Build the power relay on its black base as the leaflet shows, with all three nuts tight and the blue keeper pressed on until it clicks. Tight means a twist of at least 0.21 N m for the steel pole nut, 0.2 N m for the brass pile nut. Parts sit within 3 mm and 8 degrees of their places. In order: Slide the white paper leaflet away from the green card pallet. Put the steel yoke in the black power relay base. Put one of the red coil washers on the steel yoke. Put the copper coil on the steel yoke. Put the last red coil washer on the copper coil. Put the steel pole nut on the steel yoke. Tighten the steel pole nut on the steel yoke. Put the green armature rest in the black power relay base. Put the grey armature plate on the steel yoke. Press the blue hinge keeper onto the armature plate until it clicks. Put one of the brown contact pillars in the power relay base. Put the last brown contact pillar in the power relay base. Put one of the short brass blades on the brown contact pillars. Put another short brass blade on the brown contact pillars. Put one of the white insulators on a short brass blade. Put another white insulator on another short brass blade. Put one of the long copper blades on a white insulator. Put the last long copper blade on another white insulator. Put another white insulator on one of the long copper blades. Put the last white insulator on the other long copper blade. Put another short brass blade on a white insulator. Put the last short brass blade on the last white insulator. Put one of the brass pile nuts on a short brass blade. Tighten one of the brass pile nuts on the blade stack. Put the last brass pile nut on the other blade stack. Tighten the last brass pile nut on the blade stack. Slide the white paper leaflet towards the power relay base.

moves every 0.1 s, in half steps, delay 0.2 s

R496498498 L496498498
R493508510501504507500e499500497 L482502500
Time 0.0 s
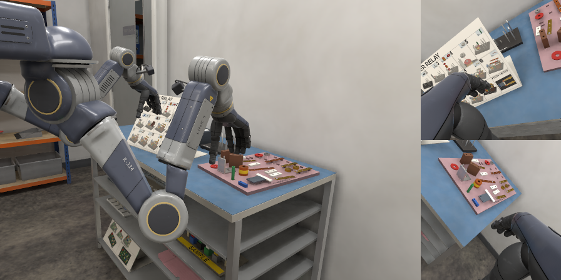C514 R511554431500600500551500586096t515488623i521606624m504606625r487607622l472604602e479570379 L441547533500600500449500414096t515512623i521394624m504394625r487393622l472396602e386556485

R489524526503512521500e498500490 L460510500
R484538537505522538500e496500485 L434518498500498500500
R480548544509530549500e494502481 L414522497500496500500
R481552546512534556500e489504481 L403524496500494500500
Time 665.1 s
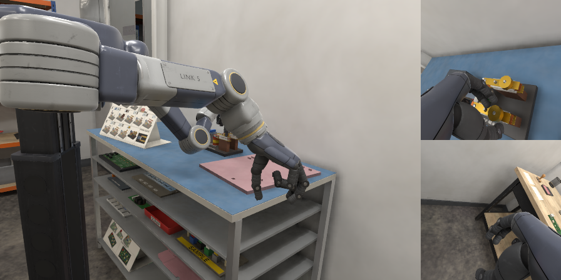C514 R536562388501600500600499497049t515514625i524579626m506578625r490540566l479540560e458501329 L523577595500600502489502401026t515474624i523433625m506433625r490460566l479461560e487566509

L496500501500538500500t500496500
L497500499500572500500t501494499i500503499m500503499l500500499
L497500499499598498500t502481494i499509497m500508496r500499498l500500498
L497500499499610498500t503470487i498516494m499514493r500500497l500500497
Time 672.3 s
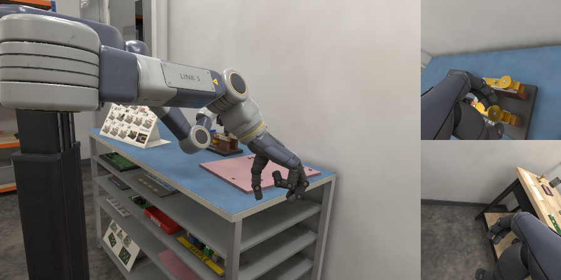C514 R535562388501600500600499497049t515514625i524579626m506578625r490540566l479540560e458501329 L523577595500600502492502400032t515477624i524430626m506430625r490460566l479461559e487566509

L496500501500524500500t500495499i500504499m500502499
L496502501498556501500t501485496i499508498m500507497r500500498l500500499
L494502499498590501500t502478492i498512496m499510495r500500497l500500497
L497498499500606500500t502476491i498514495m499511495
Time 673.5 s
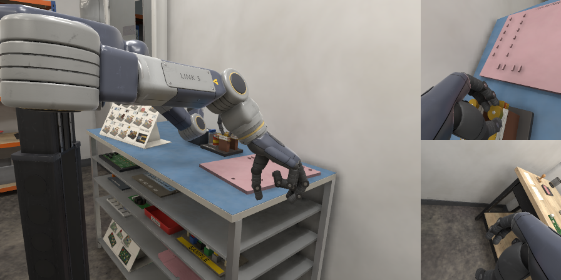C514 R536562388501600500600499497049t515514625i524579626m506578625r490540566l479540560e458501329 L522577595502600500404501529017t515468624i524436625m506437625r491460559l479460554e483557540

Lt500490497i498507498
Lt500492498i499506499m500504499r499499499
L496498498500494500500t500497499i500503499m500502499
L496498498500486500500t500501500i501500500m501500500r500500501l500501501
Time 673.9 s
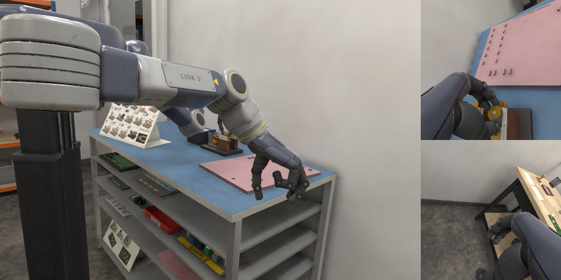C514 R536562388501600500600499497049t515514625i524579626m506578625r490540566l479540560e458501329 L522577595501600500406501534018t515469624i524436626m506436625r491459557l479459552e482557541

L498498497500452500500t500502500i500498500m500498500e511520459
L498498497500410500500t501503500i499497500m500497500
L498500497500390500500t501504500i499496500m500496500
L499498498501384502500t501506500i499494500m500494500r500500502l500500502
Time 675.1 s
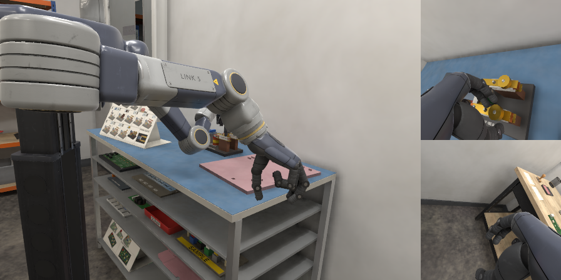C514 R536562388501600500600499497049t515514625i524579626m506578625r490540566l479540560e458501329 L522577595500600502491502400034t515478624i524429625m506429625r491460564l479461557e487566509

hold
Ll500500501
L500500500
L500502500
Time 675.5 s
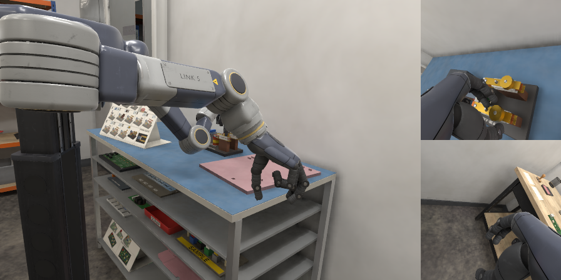C514 R536562388501600500600499497049t515514625i524579626m506578625r490540566l479540560e458501329 L522577595500600502492502400034t515478624i524429625m506429625r490460566l479461559e487566509

hold
hold
hold
L498498501497504499500t500496500i500504500m500505500
L498498501497510499500
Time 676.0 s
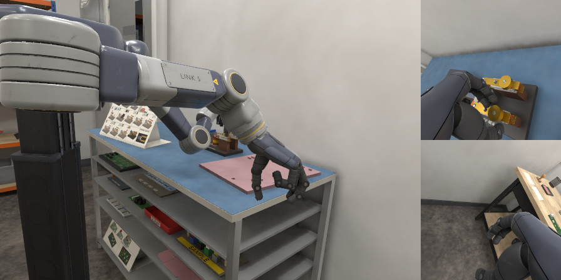C514 R536562388501600500600499497049t515514625i524579626m506578625r490540566l479540560e458501329 L523577595500600502492502400034t515478624i524429625m506429625r490460566l479461559e487566509

L498500501500518500500
L498500501500530500500t500497500i500503500m500505500
L496500501499560498500i500503500
L496500501499592498500t500498500i500503500
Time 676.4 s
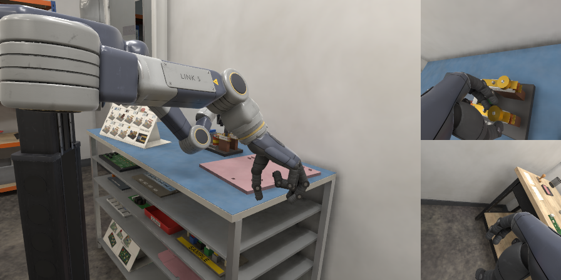C514 R536562388501600500600499497049t515514625i524579626m506578625r490540566l479540560e458501329 L523577595500600501477501403025t515474624i524433625m506434625r490460566l479461559e486566510

L496498501500608500500t500497501i500503501m500499500
L496498501500610500500t500499500i500500501m500501499
L498500501499612498500t501486496i499506498m500508497r500499499l500500499
L498500501499612498500t503473489i498514495m500515494r500500497l501500497e503462583
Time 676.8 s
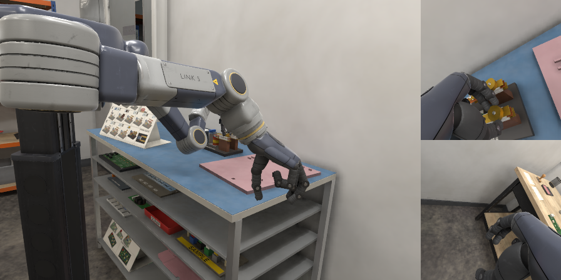C514 R535562388501600500600499497049t515514625i524579626m506578625r490540566l479540560e458501329 L522577595500600501423500437022t515472624i524435626m506435625r490460566l479461559e484567520

L497498502499610498500t503470487i498515494m500516493
L497496499499602498500t502472489i498515495r500500497l501499497
L497496499499564498500t501474490i497514495m499515494r500500497l501499497
L494496499499522498500t500477491i497512496m499514494
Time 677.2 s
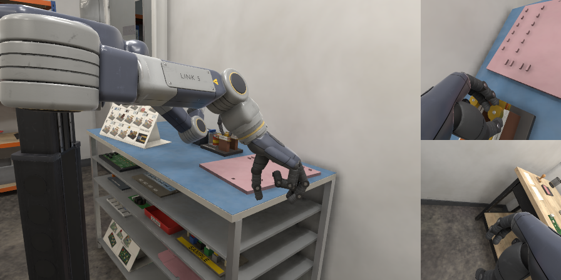C514 R536562388501600500600499497049t515514625i524579626m506578625r490540566l479540560e458501329 L522578595501600500401501515017t517469623i525436625m506437625r490460564l479461557e483558538

Lt499481494i497510497m499511496r500500497l500500498
Lt499489497i499506498m500508497r500499497l500500498
Lt499492498i499505499m500506498r500500498
L497498499500494500500t500497499i500502499m500502499r500500501l501500500
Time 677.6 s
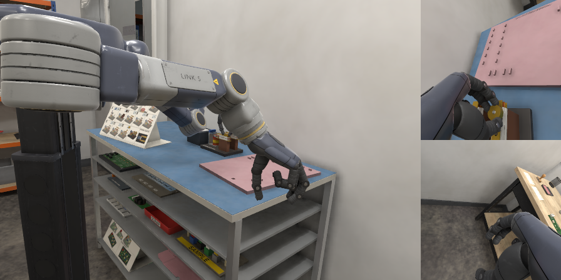C514 R536562388500600500600499497049t515514625i524579626m506578625r490540566l479540560e458501329 L522578595502600499406502534017t516469624i524436625m505437625r490460560l479460554e483556541

L497498499500482500500t501500500i500499500m500499500l501500501
L499498498501442502500t500502500i500498500m500498500
L499498496501404502500t500503500i500497500m500497500l500500501e511542420
L499498496500388500500t500504500i500497500m500496500
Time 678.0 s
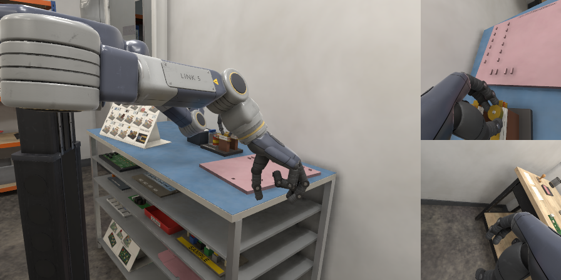C514 R535562388501600499600499497049t515514625i524579626m506578625r490540566l479540560e458501329 L522578595501600500401501513021t516471624i524433625m505436625r490460561l479460554e483559536

L502498496500384500500t500506500i500496500m500494500r500500502l500500502
L501500497500384500500m501495500l500501504
L499500498501384502500t499503500i499498500r500500502
L500498500501384502500r500500502e520494443
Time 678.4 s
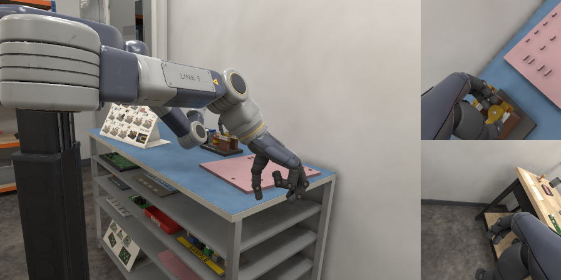C514 R536562388501600500600499497049t515514625i524579626m506578625r490540566l479540560e458501329 L523577595501600500419501441030t516475624i524430625m505431625r490460562l479460555e484567517

L503498501503392501500r500500502l500500502
L503498501503432501500r500500502
Lr500500502
hold
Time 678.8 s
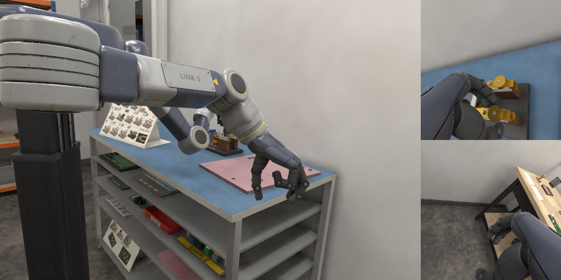C514 R536562388501600500600499497049t515514625i524579626m506578625r490540566l479540560e458501329 L523577595501600502491502400034t515477624i523429625m506428625r490460565l478461559e488565509

hold
L497500499500504500500t500496501i500505500m500505500
L497500499500508500500
L496500501500516500500t500496500i500505500m500505500
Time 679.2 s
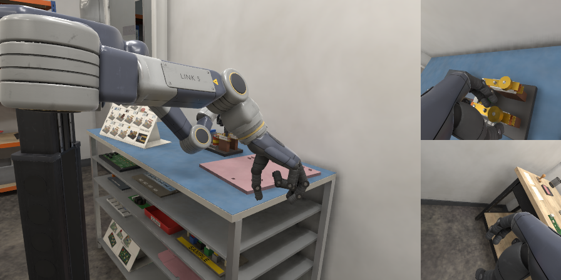C514 R535562388501600500600499497049t515514625i524579626m506578625r490540566l479540560e458501329 L523577595500600502491502400034t515477624i523429625m506429625r490460566l478461559e488565509

L496500501500530500500t500495500i500505500m500505500
L497500499498562501500t501489497i500505499m500505498r500500499l501500499
L496500501498594501500t502475491i499512496m499511495r500500497l501499498
L496500501499608498500t503468486i498516494m499515493l501500497
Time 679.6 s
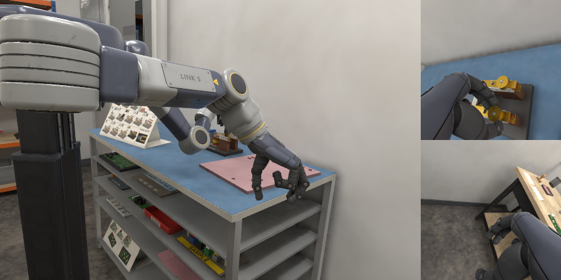C514 R536562388501600500600499497049t515514625i524579626m506578625r490540566l479540560e458501329 L523578595500600501472501404022t515472625i524435626m506435626r490460566l478461559e486567511

L497498502499610498500t501472488i498514495r500500497
L498496504499612498500t501472489i497514495r500500497l501500498
L498496504501612497500t500474489r500500497l501500498e504462584
L498496504501610497500t499476491i498512496m500512495r500500497l501499498
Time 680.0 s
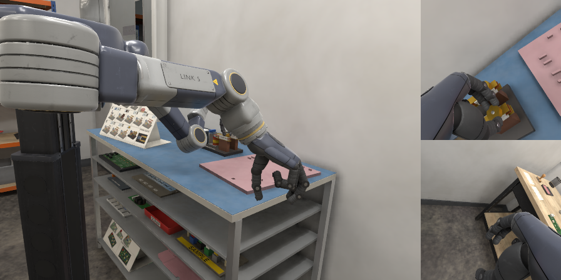C514 R535562388501600500600499497049t515514625i524579626m506578625r490540566l479540560e458501328 L522578594500600500411500454017t517468623i524437625m505436624r490460562l479461557e484565525

L498496504499602498500t498480493i499510497m501509497r500500497l500500498
L498496504499564498500t497482494i499509497m501508497l500500498
Lt497485495i499507498m501507498r500499498l500500498
L498496501500504500500t496488496i499506498m500506498r500499498l500499498
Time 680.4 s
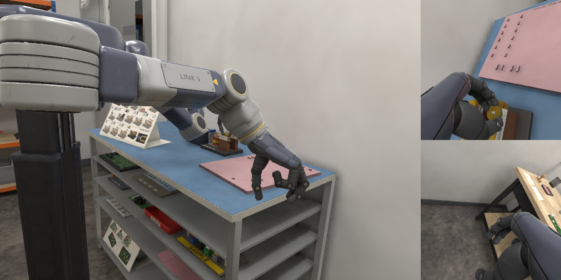C514 R536562388501600500600499497049t515514625i524579626m506578625r490540566l479540560e458501329 L522578595501600500404501529017t518468624i524436625m506436625r490460559l479460554e483557540

Lt496489497
Lr499499499
Lt497491498i499505499m500505498
L497498502500494500500t499497499i500502500m500502500r500499500
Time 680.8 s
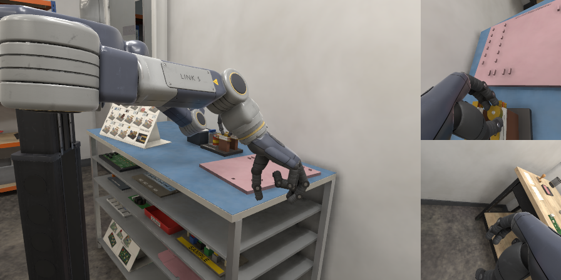C514 R536562388501600500600499497049t515514625i524579626m506578625r490540566l479540560e458501329 L522578595501600500406501534018t517469624i524436625m506436625r491459557l479460552e483556541

L498498501500482500500t500501500i500499500m500499500r501500501
L498498501500442500500t500502500i500498500m500498500
L499500498500404500500t500503500i500497500m500497500r500501500e508542420
L498500497500388500500t500504500i500496500m500496500
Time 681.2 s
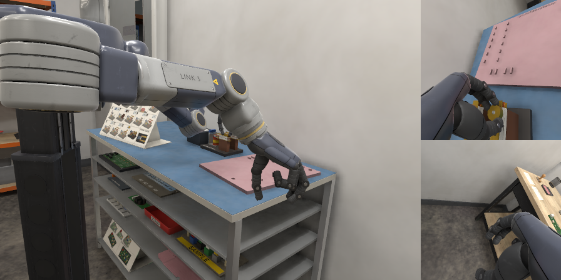C514 R536562388501600500600499497049t515514625i524579626m506578625r490540566l479540560e458501329 L522577595501600500403501522021t517471624i524435625m506434626r491459557l479459552e484559536

L498498497500384500500t499506500i500495500m500495500r499501504l500500503
L501498497500382500500i500496500l500501503
L501500497501384502500t498503500l500501506e508510427
L502500499501384502500r500500502
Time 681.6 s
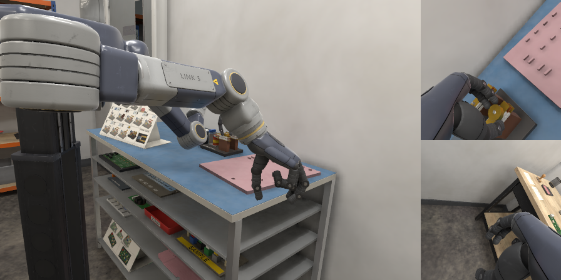C514 R536562388501600500600499497049t515514625i524579626m506578625r490540566l479540560e458501329 L522578595501600500427501432032t516477624i524429625m506429626r490460560l479460554e484567517

L502498499501392502500r500500502l500501504
L501496502503434501500r500500502l500500502
L500498500501476502500r500500502
Lr500500502l501500501
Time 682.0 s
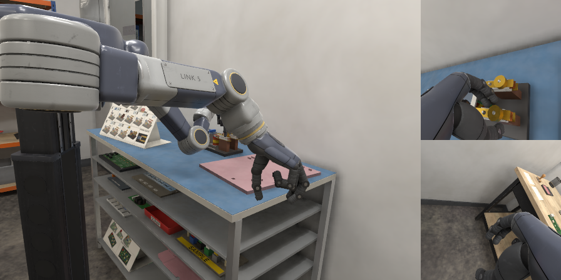C514 R536562388501600500600499497049t515514625i524579626m506578625r490540566l479540560e458501329 L523577595501600501487501401034t515478624i524429625m506429626r490460563l478461558e488565508

Lr500500502
L498500501500502500500t500496500i500505500m500505500
L498500501500504500500t500495500
L497500499500508500500t500495500i500506500m500506500
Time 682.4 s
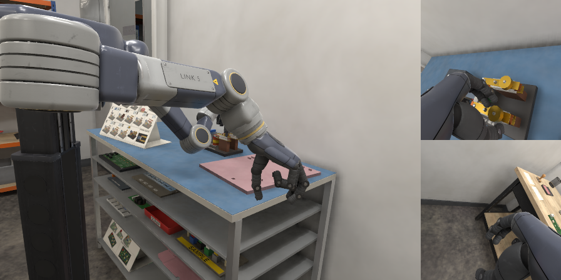C514 R535562388501600500600499497049t515514625i524579626m506578625r490540566l479540560e458501329 L523577595500600501492501400033t515477624i524429625m506429626r490460565l479461560e488565508

L497500499500518500500t500496500i500505500m500505500
L497500499500530500500t499500500i499501500m500501500
L497500499500562500500t501490498i499505499m500505498r500499499l500500499
L497500499500594500500t502479493i498510497m499510495r500500498l500500497
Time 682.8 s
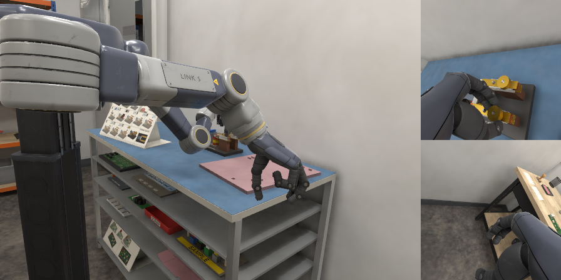C514 R536562388501600500600499497049t515514625i524579626m506578625r490540566l479540560e458501329 L523578595500600501481501402022t515472624i524436626m506435626r490460565l479461560e486566509

L496498501499608498500t503471489i498514495m499514494r500500497
L497498502499610498500t501474489r500500497l501500497
L498498504499610498500t500475490i498515495m500513495r500500497l501499497
L498496504499612498500t499476491i498513495r500500497e505462586
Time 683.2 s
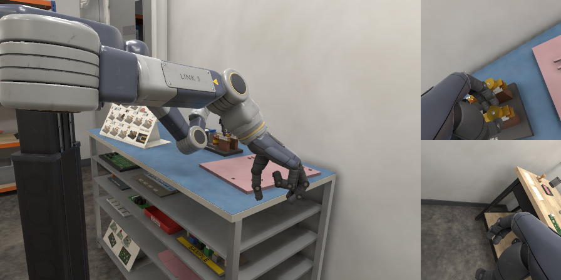C514 R535562388501600500600499497049t515514625i524579626m506578625r490540566l479540560e458501329 L523578594500600501423501437018t518469624i523436625m506437625r490460563l479461557e484567520

L498496504501612497500t498477492i499512496m500511496r500500497l500500498
L497496502501604497500t496479493i499511497m500509497r500499497l500500498
L497496502499564498500t495482494i499509497m500507497l500500498
L496496498497522499500t496486495i498509497m500504498r500499498l500499498
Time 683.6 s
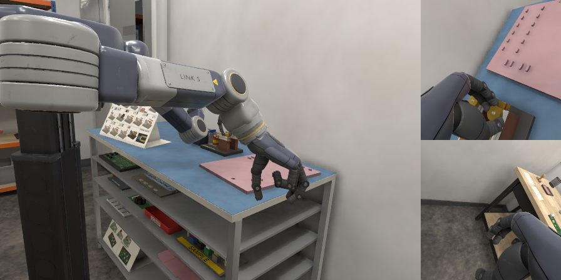C514 R536562388501600500600499497049t515514625i524579626m506578625r490540566l479540560e458501329 L523578595501600500403501524017t518469624i524436625m506439625r490460559l479460554e484558538

L497496495500504500500t495490497i498508498m500502499r500499498
Lt495493498i499507498m501502499l500499499
L498498497500500500500t496491498i499510498r499499499l500499499
L497498499i499509498r499499499
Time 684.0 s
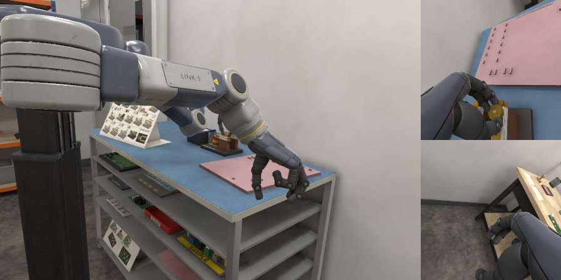C514 R536562388501600499600499497049t515514625i524579626m506578625r490540566l479540560e458501329 L522578595501600500406501533018t516469624i524435626m505438625r490459557l479460552e483556541

Lt498490497l500499499
Lr500499499
hold
L497498499500498500500t499495499i499505499m500502500
L496500498500492500500t500499500i500501500m500501500
L496500498500472500500t500501500i500499500m500499500r500501500
